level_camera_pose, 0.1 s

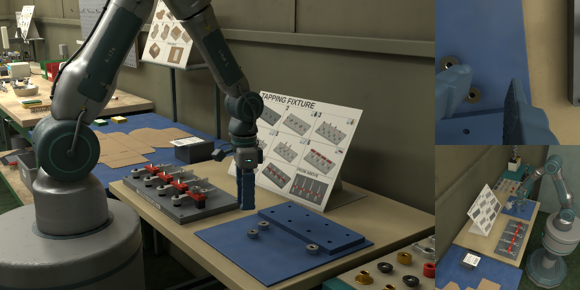R 56 495 1189, -1 100 0, -14 0 99, 40. Base. Camera 560, -1 28 96, 100 3 0
R514624547499600500486500599040 B500500500

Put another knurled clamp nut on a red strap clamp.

R519625544500600499451501587040
